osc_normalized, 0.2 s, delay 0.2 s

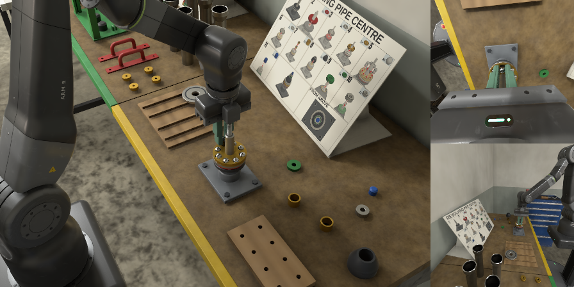R 483 58 105, 0 1 -100, 100 1 0, 12. Base. Camera 114 -599 809, 34 64 -69, 87 -48 -2

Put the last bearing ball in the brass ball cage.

[0.001, -0.002, -0.009, 0.000, 0.000, 0.000, 0.85, 0.000, 0.000, 0.000]
